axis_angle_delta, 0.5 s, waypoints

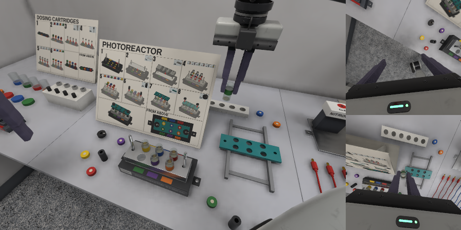R 425 -341 202, 1 -1 -100, -66 -75 0, 21. L 495 225 186, 0 0 -100, -15 -99 0, 128. Base. Head -25 43. Camera 145 -35 449, 67 -31 -68, -42 -91 0

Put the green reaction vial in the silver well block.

right position: -2.7 17.9 -1.5; rotation: 0.03 0.08 1.00 8.5; gripper: 0.0
left position: 0.0 0.0 0.0; rotation: -0.51 -0.74 0.43 0.2
base: 0.0 0.0 0.0
